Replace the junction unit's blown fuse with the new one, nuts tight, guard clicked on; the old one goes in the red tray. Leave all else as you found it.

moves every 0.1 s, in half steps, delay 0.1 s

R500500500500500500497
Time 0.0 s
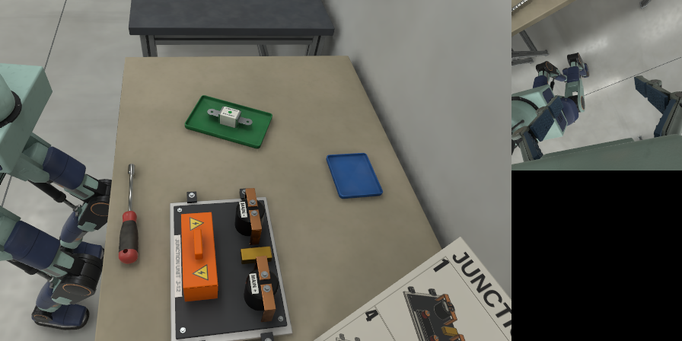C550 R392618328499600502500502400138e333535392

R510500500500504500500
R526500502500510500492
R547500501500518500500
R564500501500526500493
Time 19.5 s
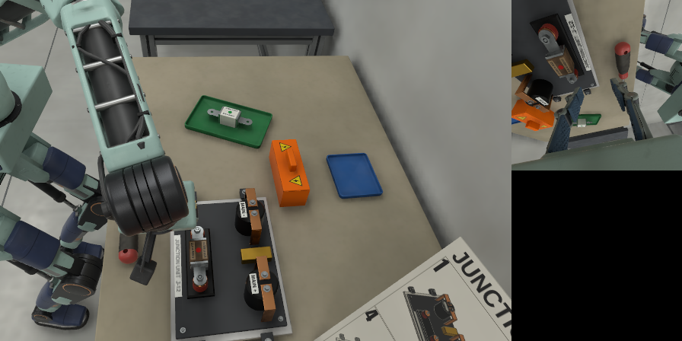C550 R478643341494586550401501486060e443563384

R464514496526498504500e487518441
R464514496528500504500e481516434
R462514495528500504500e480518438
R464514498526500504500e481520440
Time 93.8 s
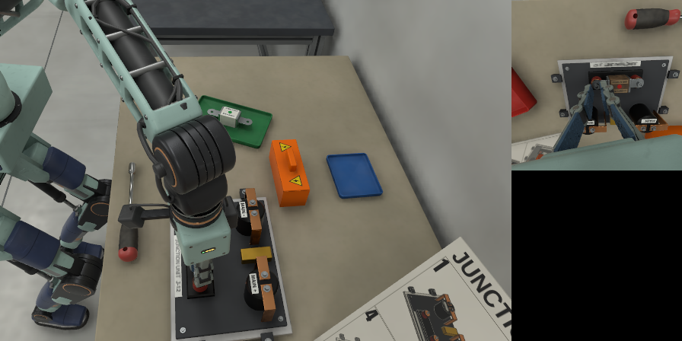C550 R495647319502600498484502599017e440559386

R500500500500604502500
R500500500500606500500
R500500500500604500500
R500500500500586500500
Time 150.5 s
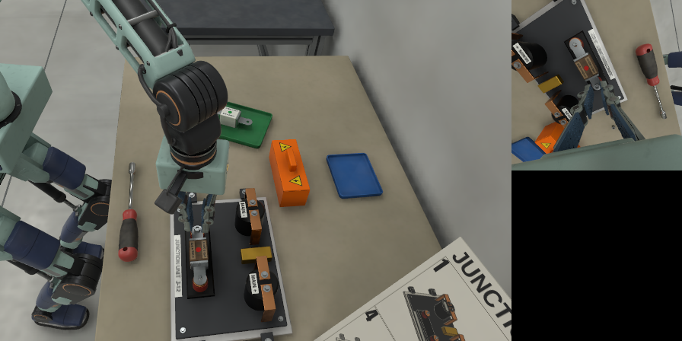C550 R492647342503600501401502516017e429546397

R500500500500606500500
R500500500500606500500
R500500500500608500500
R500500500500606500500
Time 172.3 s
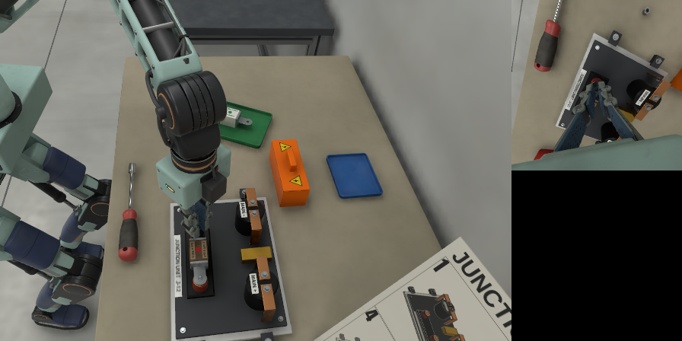C550 R491650342500600497551502586009e440556411

R500498502502396500500
R500498502502396500500
R500498502502394499500
R500498502500394498500
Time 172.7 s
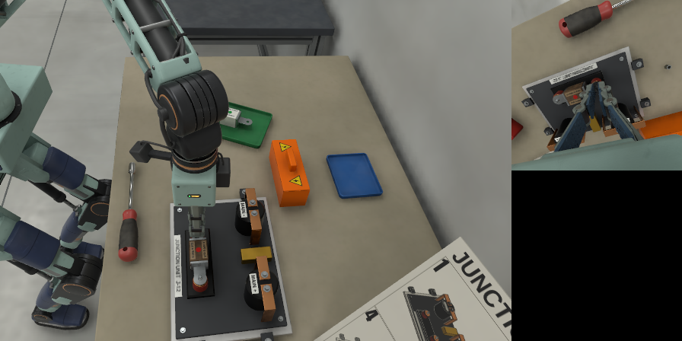C550 R491650342502600498474502597009e437552406

R500498500500394498500
R500498500502396500500
R500498500502394500500
R500498500500396498500
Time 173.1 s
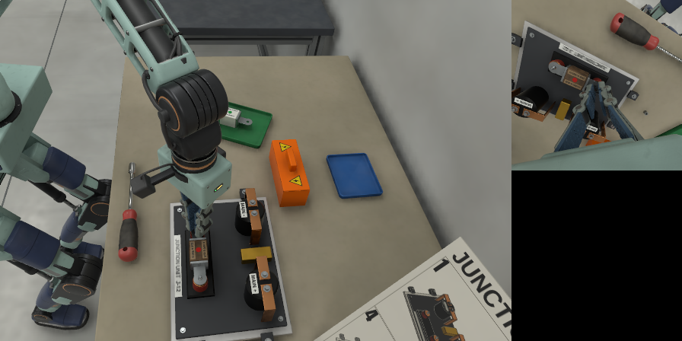C550 R491650342502600500413502549009e433548400

R500498500500394498500
R500498500500394500500
R500498500500396500500e488492481
R500498500500394500500
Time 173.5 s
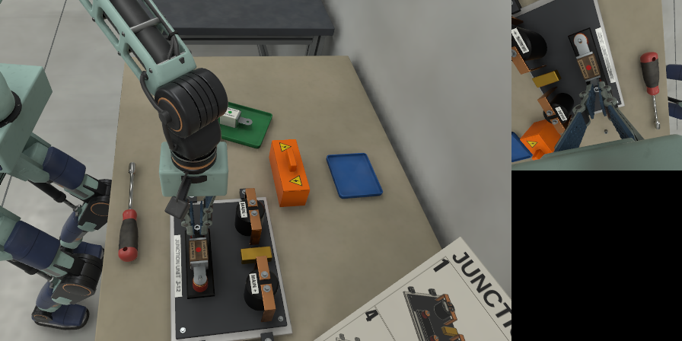C550 R491650343502600502402502481009e430546396

R500498500500394500500
R500498500500394500500
R502500500500394500500
R502500500502394500500
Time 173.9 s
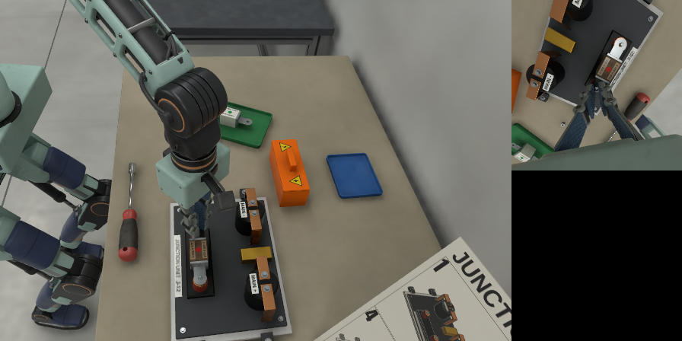C550 R491650343500600502445502416009e427545392

R502500500502394500500
R502500500500394498500
R502500500500394498500
R502500500500396498500
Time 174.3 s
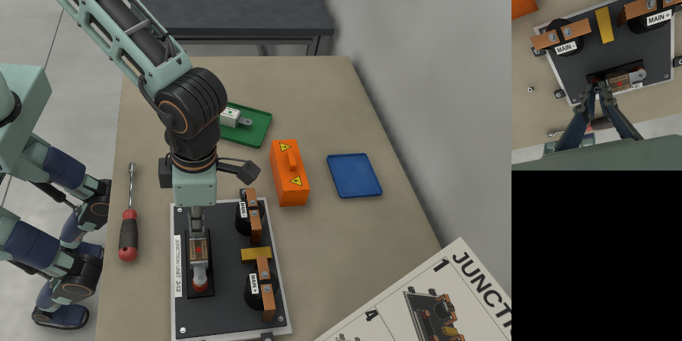C550 R491650343498600502522502403009e424544386

R501500502500396500500
R501500502500394500500
R501500502502394500500
R501500502502392499500e492500484
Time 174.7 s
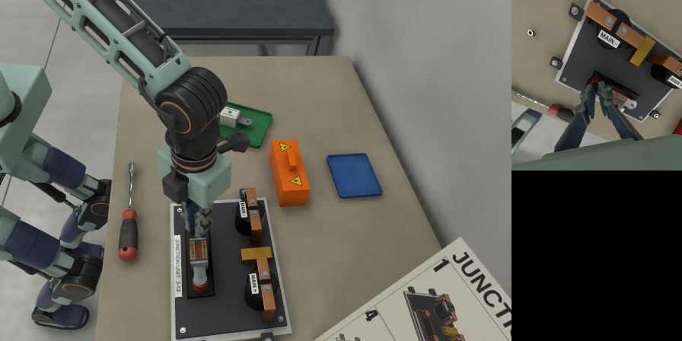C550 R491650343497600500585502447009e421543382

R500500502500394498500
R500500502500394500500
R500500502500396500500
R500500502500412500500
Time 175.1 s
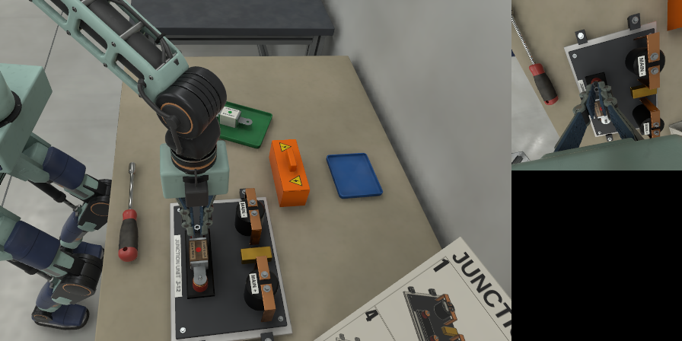C550 R491650343498600498597502525009e419543378

R501498502502438500500
R501498502502464500500
hold
hold
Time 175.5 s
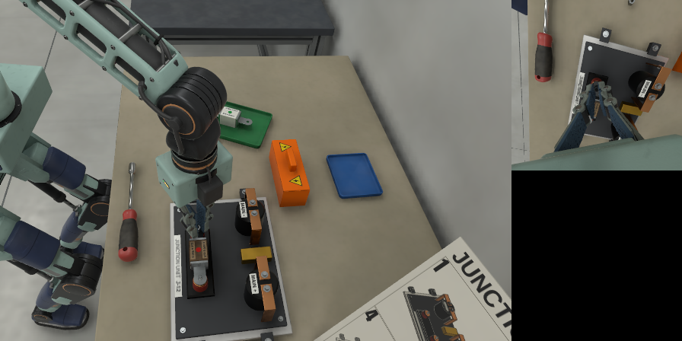C550 R491650343499600498579502562009e418544375

hold
R500498502500500498514
R500498502500500498507
hold
hold
